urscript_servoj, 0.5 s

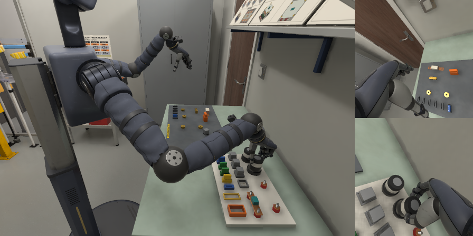R joints 15 59 -6 86 54 -62 6, 542 -533 83, -2 -3 -100, 99 -11 -2, 41, tips 15 17 124, 24 73 125, 6 74 126, -10 42 56, -22 42 51. L joints 72 10 -39 90 30 -111 41, 616 69 340, 0 0 -100, -100 0 0, 96, tips 15 12 123, 21 -106 124, 4 -106 125, -13 -107 122, -28 -104 102. Torso joints 789. Base. Camera -74 -816 572, 53 72 -45, 81 -59 0
servoj([0.2538, 1.0371, -0.0985, 1.4982, 0.9424, -1.0788, 0.1029]) # right
rq_move(147) # right
set_thumb([0.015, 0.017, 0.124]) # right
set_index([0.024, 0.073, 0.125]) # right
set_middle([0.006, 0.074, 0.126]) # right
set_ring([-0.010, 0.042, 0.056]) # right
set_little([-0.022, 0.042, 0.051]) # right
servoj([1.2522, 0.1828, -0.6769, 1.5793, 0.5317, -1.9367, 0.7224]) # left
rq_move(0) # left
set_thumb([0.015, 0.012, 0.123]) # left
set_index([0.021, -0.106, 0.124]) # left
set_middle([0.004, -0.106, 0.125]) # left
set_ring([-0.013, -0.107, 0.122]) # left
set_little([-0.028, -0.104, 0.102]) # left
set_torso([0.789])
set_base([0.000, 0.000, 0.0000])

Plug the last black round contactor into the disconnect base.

servoj([0.2319, 1.0294, -0.0984, 1.5135, 0.9141, -1.0552, 0.1200]) # right
rq_move(186) # right
set_thumb([0.016, 0.034, 0.121]) # right
set_index([0.023, 0.064, 0.123]) # right
set_middle([0.006, 0.064, 0.123]) # right
set_little([-0.021, 0.041, 0.052]) # right
set_base([0.000, 0.000, -0.0002])
